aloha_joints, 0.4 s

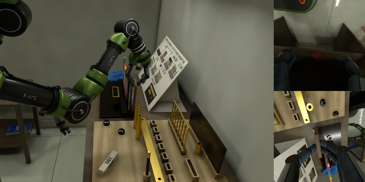R joints -43 46 90 -24 -108 -142, 545 173 980, -9 10 -99, -99 12 10, 5, tips 0 -13 145, 12 8 146, -12 9 146. L joints 5 -55 135 -46 -58 -66, 232 295 682, 48 0 -88, 0 100 0, 126, tips 0 72 146, 12 -71 147, -12 -71 147. Torso joints 478. Base. Camera 395 -706 1423, 16 86 -48, 99 -14 7
[0.084, -0.962, 2.360, -0.798, -1.015, -1.160, 1.00, 0.000, 0.072, 0.146, 0.012, -0.071, 0.147, -0.012, -0.071, 0.147, -0.742, 0.807, 1.568, -0.413, -1.877, -2.471, 0.04, 0.000, -0.013, 0.145, 0.012, 0.008, 0.146, -0.012, 0.009, 0.146, 0.478, 0.000, 0.000, 0.000]

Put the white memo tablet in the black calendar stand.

[0.085, -0.962, 2.360, -0.797, -1.015, -1.162, 0.99, 0.000, 0.072, 0.145, 0.012, -0.070, 0.147, -0.012, -0.071, 0.147, -0.744, 0.807, 1.566, -0.414, -1.875, -2.468, 0.00, 0.000, -0.002, 0.141, 0.012, -0.002, 0.142, -0.012, -0.001, 0.142, 0.478, -0.003, 0.009, 0.000]
